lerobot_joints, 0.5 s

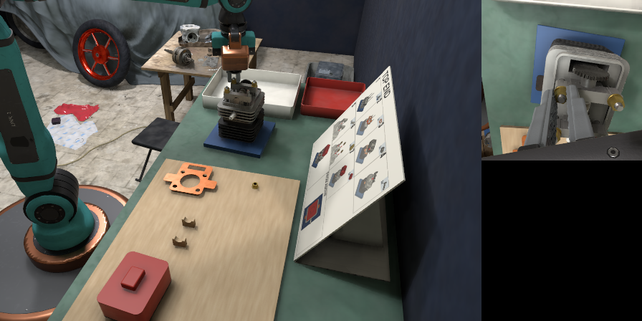R joints -10 -3 103 0 80 102, 620 96 958, 0 0 -100, 100 -4 0, 12. Camera 543 -861 1442, 8 77 -63, 100 -10 0
{"j1.pos": -9.7, "j2.pos": -2.7, "j3.pos": 102.9, "j4.pos": 0.1, "j5.pos": 79.7, "j6.pos": 101.8, "grip.pos": 11}

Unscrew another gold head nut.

{"j1.pos": -9.8, "j2.pos": -2.7, "j3.pos": 102.8, "j4.pos": -0.1, "j5.pos": 79.9, "j6.pos": 28.6, "grip.pos": 6}
